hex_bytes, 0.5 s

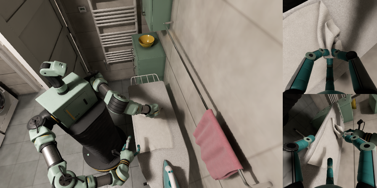R -115 1003 323, 16 43 89, 82 -56 12, 90, tips 0 -53 147, 45 26 147, -46 27 147. L 26 1046 584, -7 91 41, -15 -42 90, 5, tips 0 10 145, 6 -5 145, -11 -7 142. Camera 2005, -4 80 60, 100 4 0

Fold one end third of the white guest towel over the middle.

8008008008008008005D5800800800800800800800800800800AFE77D9B88027EBE3E800800800800800800800800800
